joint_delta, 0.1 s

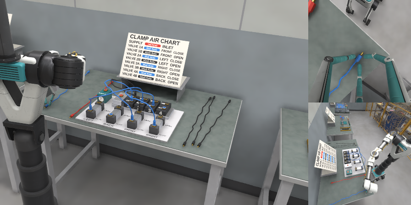R joints 71 -15 -87 36 -108 80 142, 553 226 862, 0 0 -100, -1 100 0, 31, tips 0 -22 200, 19 11 199, -19 11 199. Torso joints 457. Base. Camera -934 -678 1803, 86 14 -48, 18 -98 5

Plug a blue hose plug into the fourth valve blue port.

R492496497487497490494501i500500500m500500500 B500500500
